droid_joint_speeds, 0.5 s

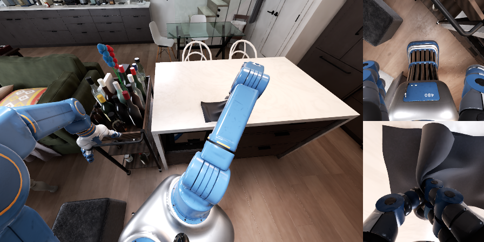R joints 80 40 3 55 -7 66 -121, 143 -763 117, 0 0 -100, 71 71 0, 0, tips 0 -10 115, 16 7 119, -16 7 119. L joints -52 43 -32 97 4 54 113, 447 -25 195, 0 0 -100, 0 -100 0, 115, tips 0 72 116, 15 -71 117, -15 -71 117. Torso joints 267. Camera 28 -58 684, 39 -47 -79, -77 -64 0

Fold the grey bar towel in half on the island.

[0.06, 0.22, 0.00, -0.14, 0.01, -0.09, -0.05, 1.00, 0.000, 0.000, 0.000, 0.000, 0.000, 0.000, 0.000, 0.000, 0.000, 0.00, 0.00, 0.00, 0.00, 0.00, 0.00, 0.00, 0.00, 0.000, 0.000, 0.000, 0.000, 0.000, 0.000, 0.000, 0.000, 0.000, 0.000]
